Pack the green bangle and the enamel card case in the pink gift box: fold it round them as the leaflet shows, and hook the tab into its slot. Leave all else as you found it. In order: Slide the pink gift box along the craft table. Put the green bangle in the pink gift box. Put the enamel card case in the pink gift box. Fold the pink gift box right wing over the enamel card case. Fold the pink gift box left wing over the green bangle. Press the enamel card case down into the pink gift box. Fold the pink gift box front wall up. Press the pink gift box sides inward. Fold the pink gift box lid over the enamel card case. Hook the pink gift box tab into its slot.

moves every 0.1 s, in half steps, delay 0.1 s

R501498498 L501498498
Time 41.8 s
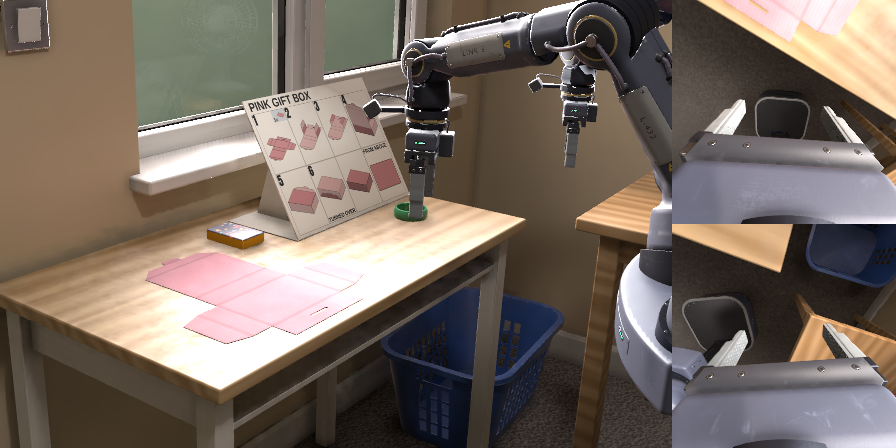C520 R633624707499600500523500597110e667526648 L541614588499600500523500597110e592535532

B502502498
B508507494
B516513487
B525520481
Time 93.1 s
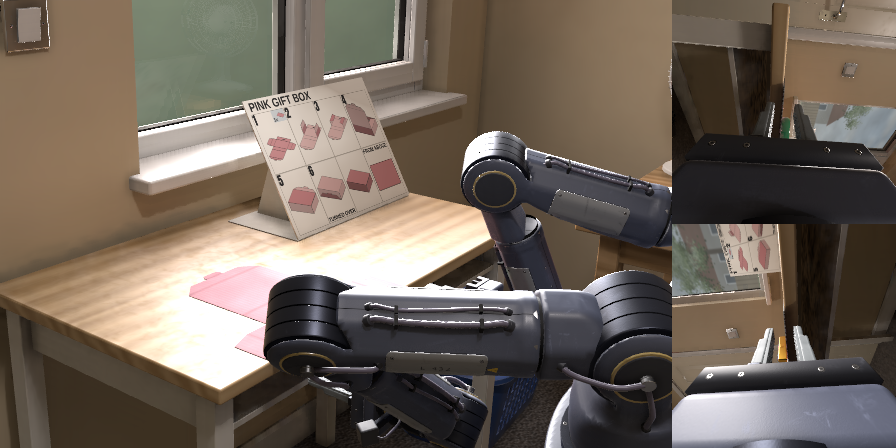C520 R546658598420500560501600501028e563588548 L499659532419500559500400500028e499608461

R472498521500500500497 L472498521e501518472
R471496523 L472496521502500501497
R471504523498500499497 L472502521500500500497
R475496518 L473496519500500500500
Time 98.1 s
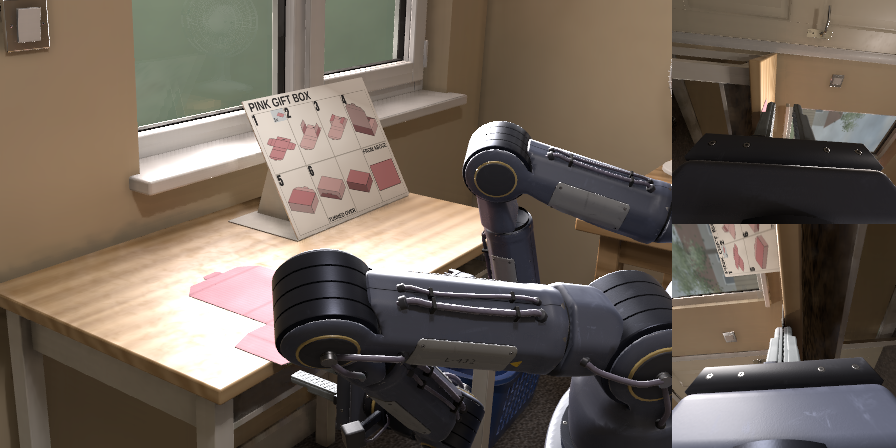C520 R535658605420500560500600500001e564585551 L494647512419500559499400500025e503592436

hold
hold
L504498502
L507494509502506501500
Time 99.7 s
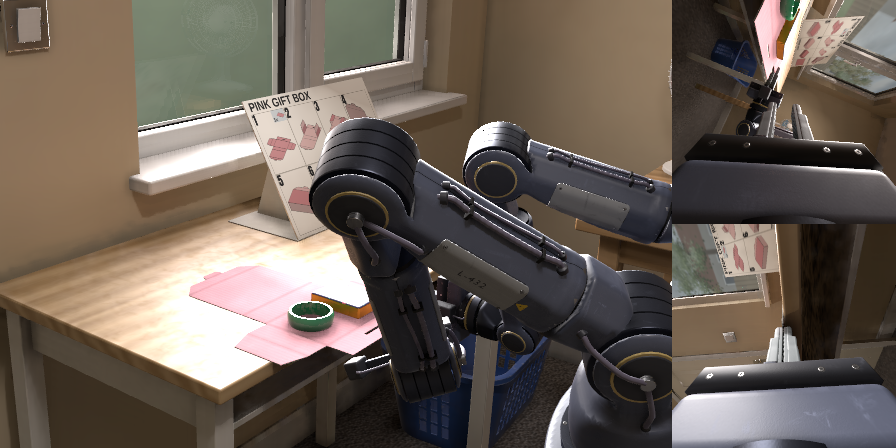C520 R535659605420500560500600500001e564585551 L538642537509521597475406523022e512563447

L545564438429536510500
L503560430431520521500
L464550425433506533500e568430504
L431530426440492542500e569438496
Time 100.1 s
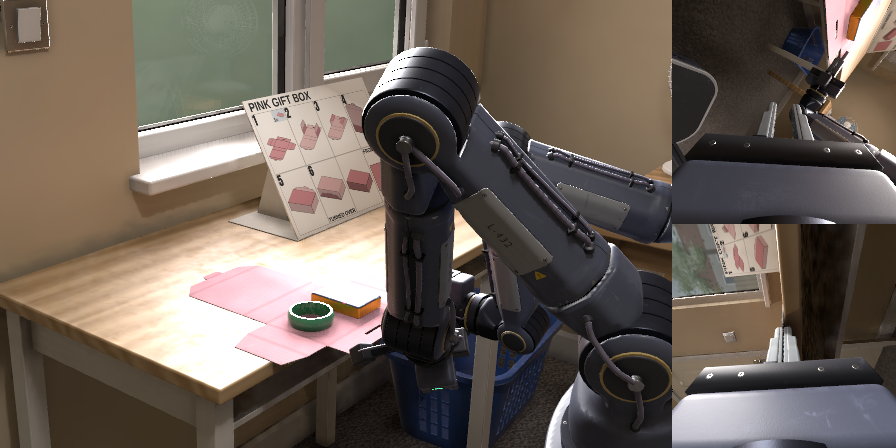C520 R535658605420500560500600500001e564585550 L544653525524564573491427568022e524547450

L405506436450482549500e568446491
L389482448463476554500
L384460461475472557500e564462487
L390442473487472553500e556470484
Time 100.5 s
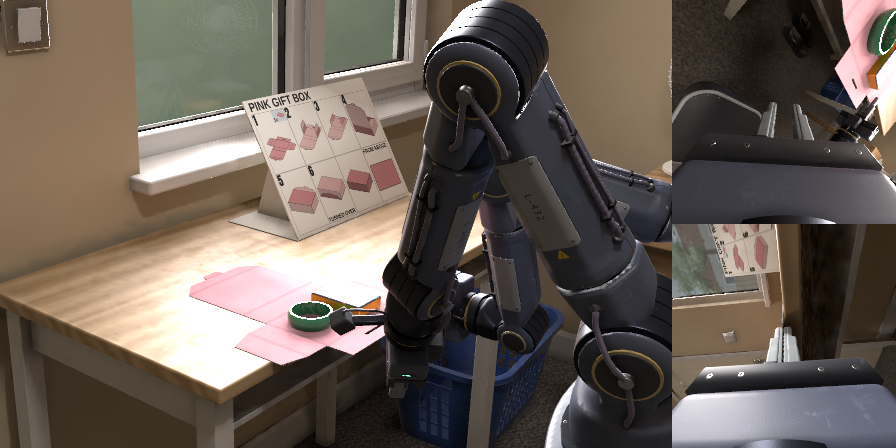C520 R535658605420500560500600500001e564585551 L525653513490586549501451587022e538536447

L402430482497472550500e550476484
L416424489503476545500
L435430495506480537500e534486486
L451440497508486529500
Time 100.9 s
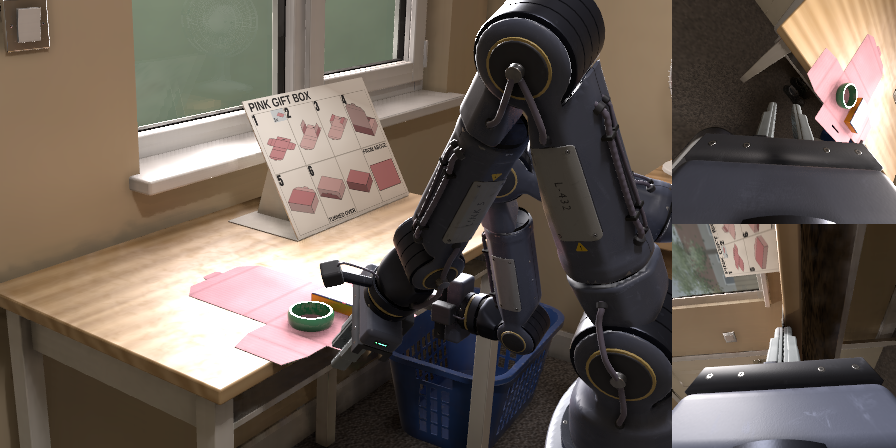C520 R535658605420500560500600500001e564585551 L506640510454578543501453588022e549531444

L470458499507490520500
L486476498504494512500
L496490500502498505500
hold
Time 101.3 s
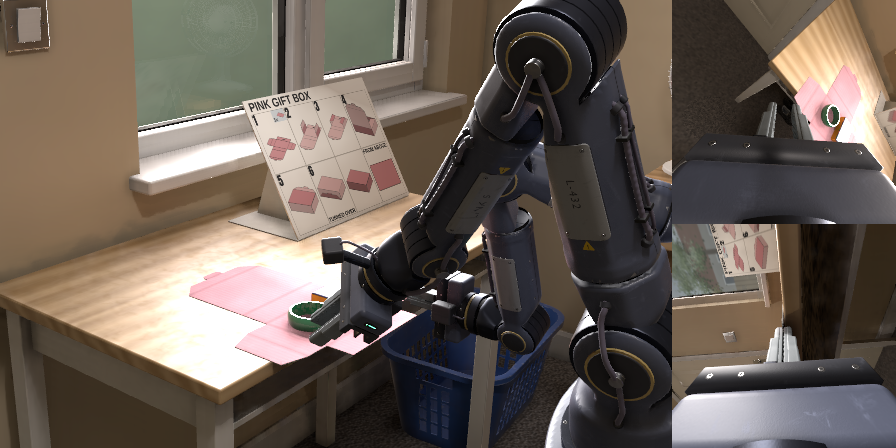C520 R535658605420500560500600500001e564585551 L500633509442570542502450586022e552529442

hold
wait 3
L503500499
hold
hold
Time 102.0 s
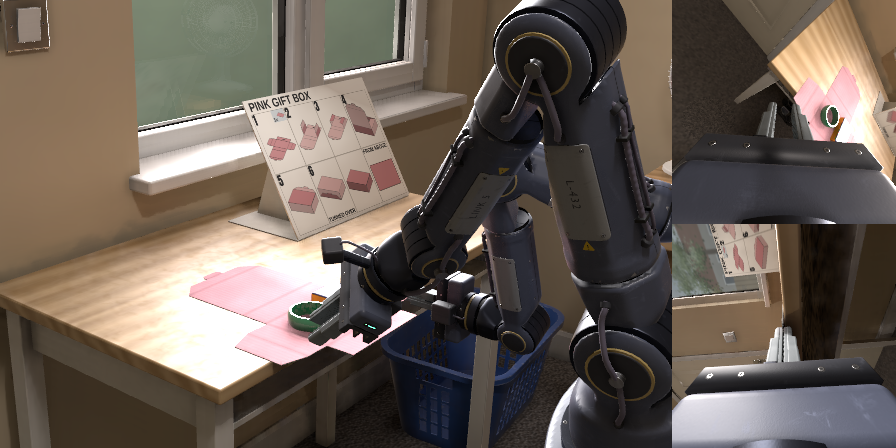C520 R535658605420500560500600500001e564585551 L500633509442570542502449586022e552529442

L504498500
hold
L503498499e482490508
L501504503504498502500
L501508509510496502500
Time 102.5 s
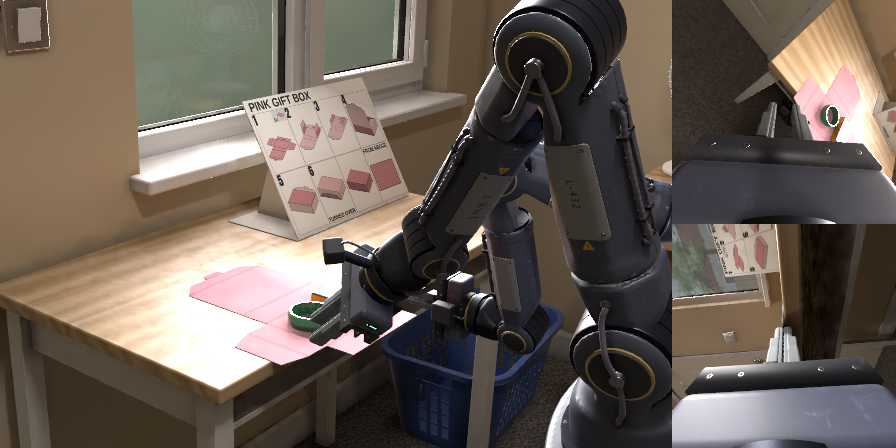C520 R535658605420500560500600500001e563585551 L500633509442570542502449586022e552529442

L500516515516496502500
L500514517521494502500
L501520520524494503500
L499520523526492504500
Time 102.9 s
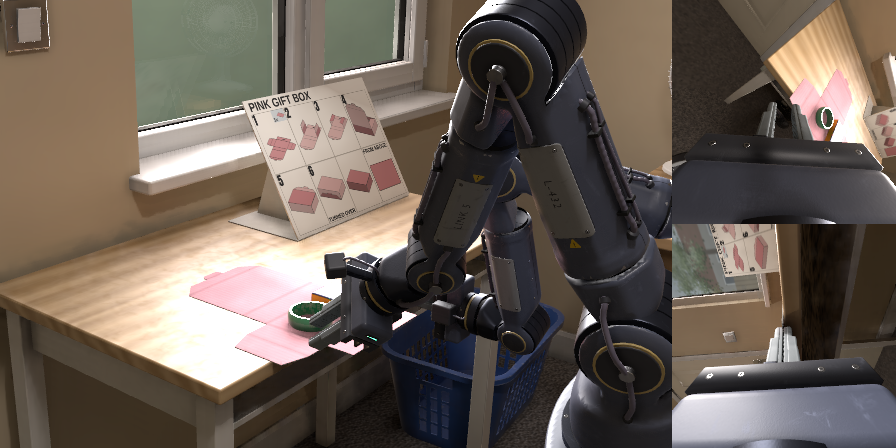C520 R535659605420500560500600500001e563585551 L500635512440565547500441581022e543531444

L498522525528492505500
L498524527530492506500
L499526528533492505500
L499524528533490505500
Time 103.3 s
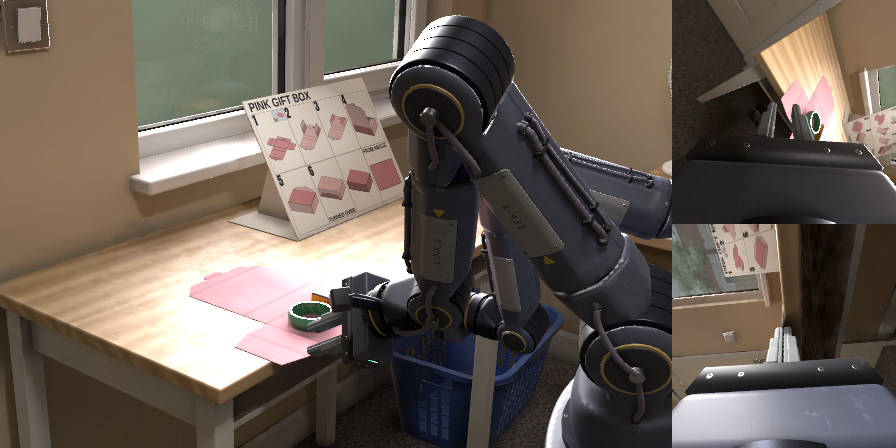C520 R535658605420500560500600500001e563585551 L499640517435553555498426568022e528542447

L499524528535490505500
L500526526535490505500
L500528526535490505500
L500526526532490507500
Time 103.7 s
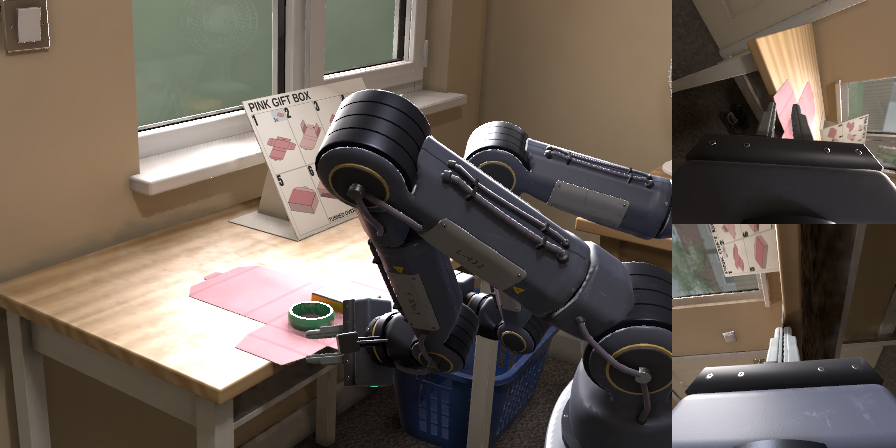C520 R535658605420500560500600500001e563585551 L499646522430536561496412548022e512560452

L498524525532490507500
L499524523533490505500
L498522521530492506500
L499524519528492505500
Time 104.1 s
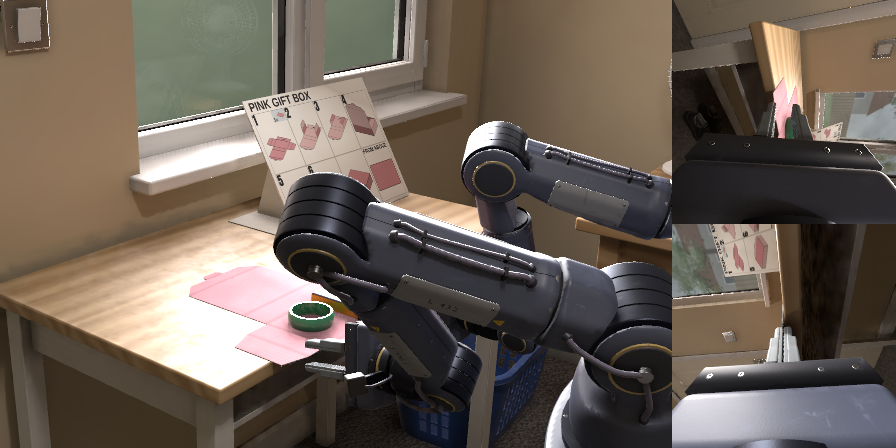C520 R535658605420500560500600500001e563585551 L498652528424519562497404526022e502582458

L500522517526492504500
L502518516523494503500
L501514513520494504500
L501514513516494502500
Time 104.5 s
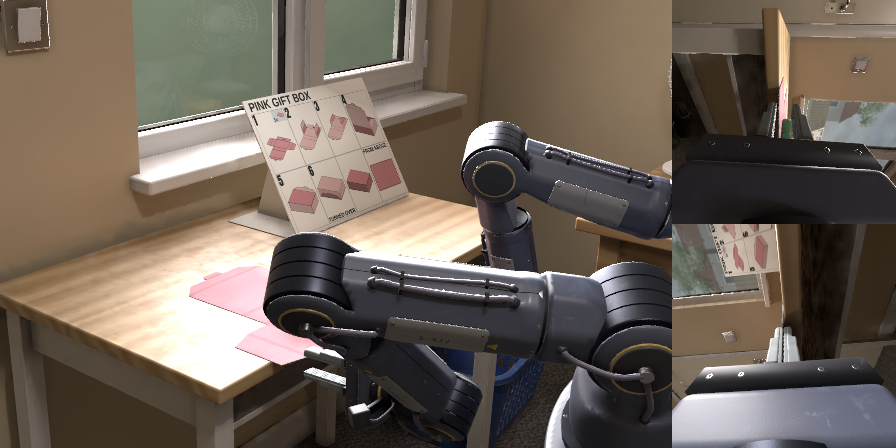C520 R535658605420500560500600500001e563585551 L498657531421506561499400508022e500598462

L501510509510496502500
hold
L502498501502500501500
hold
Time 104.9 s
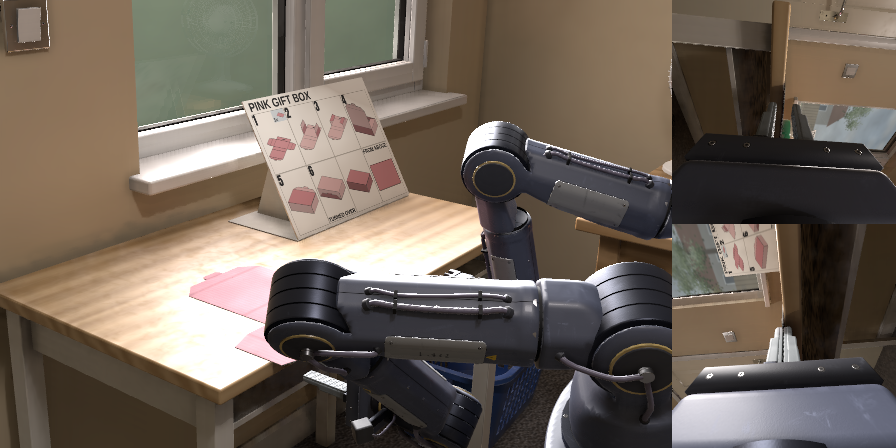C520 R535658605420500560500600500001e563585551 L498659533419500559500400500022e500605464

L500498500500500500503
L493500506
L484500513500500500497
L476500521
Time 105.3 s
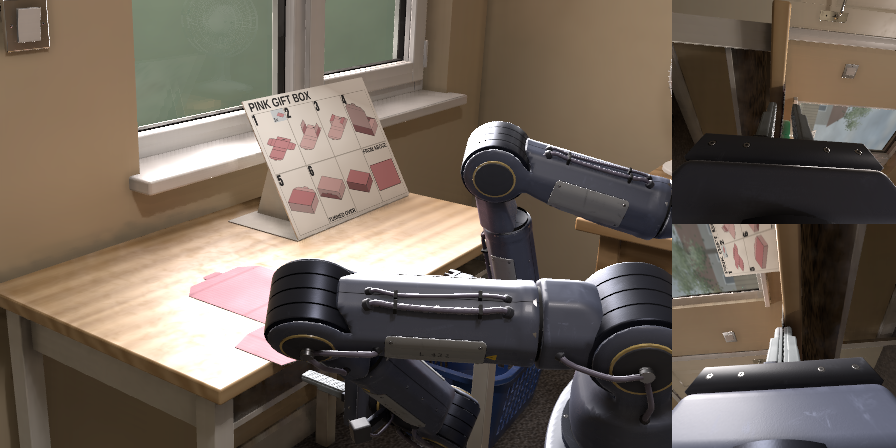C520 R535658605420500560500600500001e563585551 L496659534419500558500400500023e500605464

L469498524500500500497
L469498524
L472498521
L486500514500502500497
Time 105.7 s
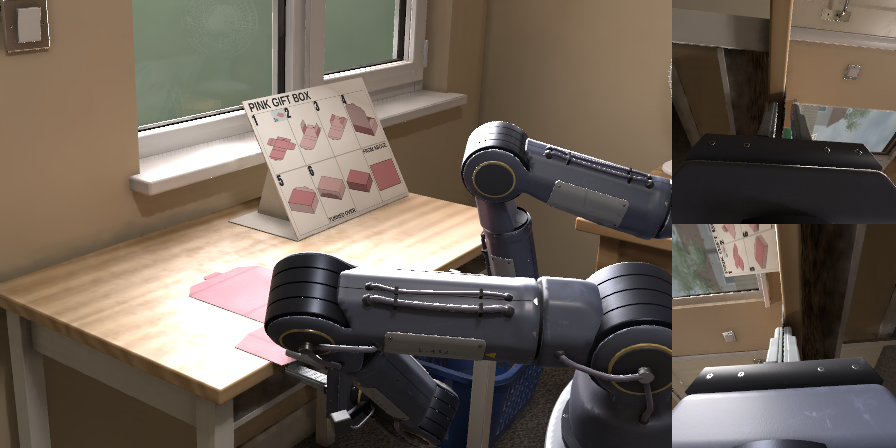C520 R535658605420500560500600500001e563585551 L490659539419500558500400499020e500603465

L496500505500502500497
hold
hold
L502498501500500500497
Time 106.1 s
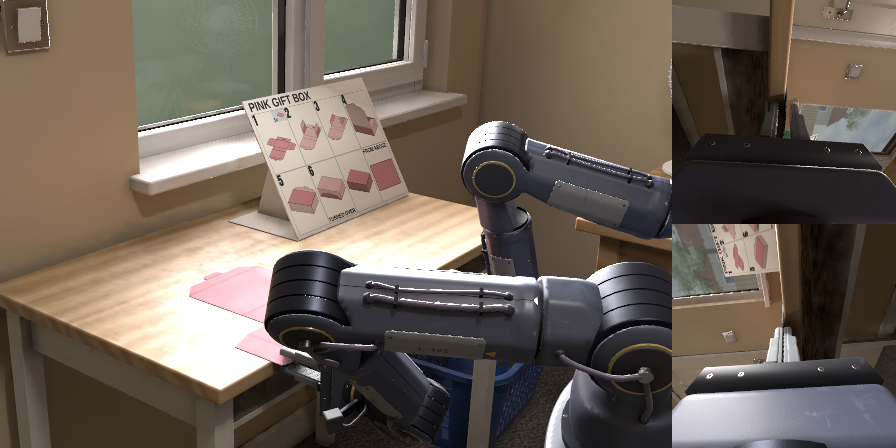C520 R535658605420500560500600500001e563585551 L489659540419500559500400499018e500603465

L502498501500500500497
hold
hold
L503498499500500500497
L503498499500500500497
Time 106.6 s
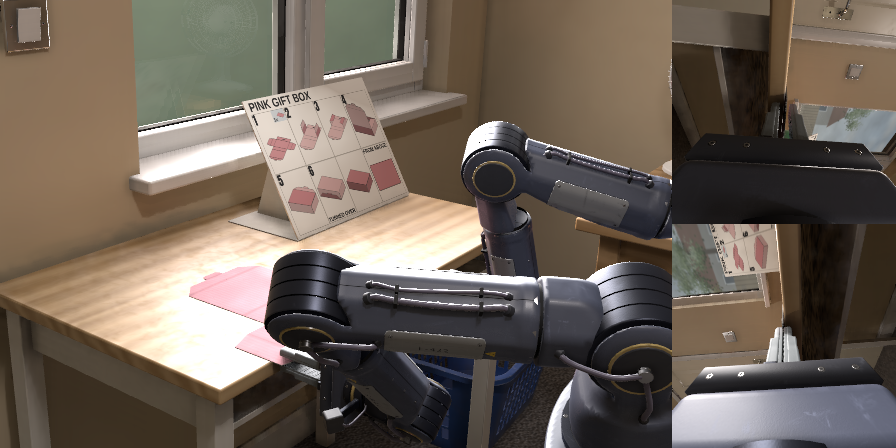C520 R535658605420500560500600500001e563585551 L489659540419500559500400499015e500602465

L503498499500500500497
L500498500500500500497
L502498501500500500497
hold
